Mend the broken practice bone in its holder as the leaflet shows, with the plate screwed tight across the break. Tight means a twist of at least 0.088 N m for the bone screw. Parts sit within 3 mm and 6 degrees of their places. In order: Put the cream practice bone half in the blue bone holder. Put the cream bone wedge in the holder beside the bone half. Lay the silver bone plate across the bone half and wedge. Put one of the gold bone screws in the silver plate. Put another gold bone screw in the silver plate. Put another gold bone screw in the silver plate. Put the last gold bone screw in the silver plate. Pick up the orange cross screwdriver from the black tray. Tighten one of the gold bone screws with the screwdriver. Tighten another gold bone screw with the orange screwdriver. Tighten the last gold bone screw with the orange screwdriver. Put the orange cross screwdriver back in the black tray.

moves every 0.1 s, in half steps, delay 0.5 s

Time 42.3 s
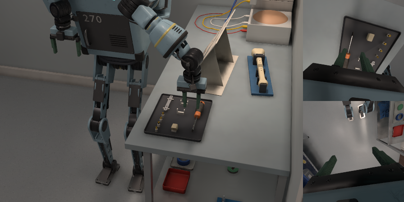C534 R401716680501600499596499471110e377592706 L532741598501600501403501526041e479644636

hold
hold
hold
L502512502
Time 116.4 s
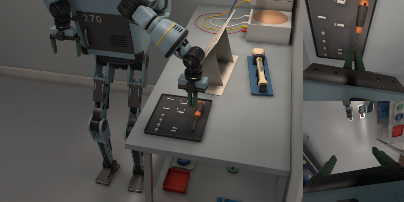C534 R401716680501600499596499471110e377592706 L545737604499600500597501475008e486642634

L600492564500446498500
L597496571500444498500e583504506
L594498576500444500500
L589500581500446500500
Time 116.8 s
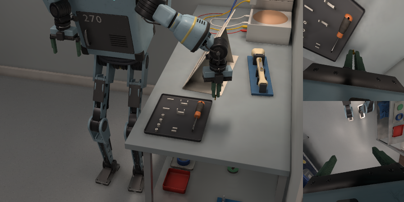C534 R401716680501600499596499471110e377592706 L570733615500600500598500517008e503642631

L586502585500446498500
L579504591500446498500
L574504596500446500500
L568506599500446500500
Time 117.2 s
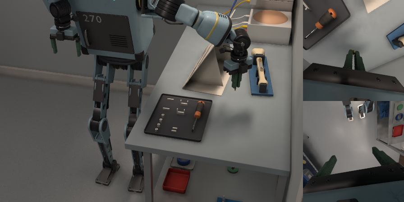C534 R401716680501600499596499471110e377592706 L591732630499600500582500557008e521644633

L563510602500446498500
L557512605500446498500
L553510608500446500500
L548512611500444500500e569512552
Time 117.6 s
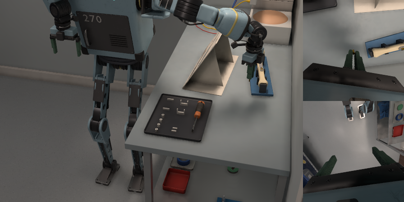C534 R401716680501600499596499471110e377592706 L609732650500600500552500585008e539648637

L541514606500448498500
L533512597502456498500
L525512579502466500500
L515518544500482500500
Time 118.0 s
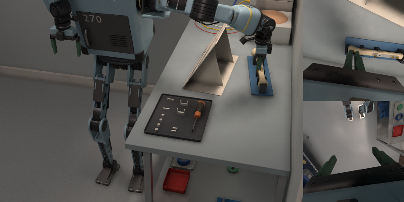C534 R401716680501600499596499471110e377592706 L622735674500600500512500599008e556652647

L505522513
L500514500
hold
hold
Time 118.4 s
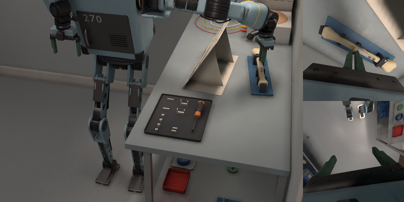C534 R401716681501600499596499471110e377592706 L630737695500600500478500597008e568656657

hold
L500504500500498500500
L502510498
L502512500
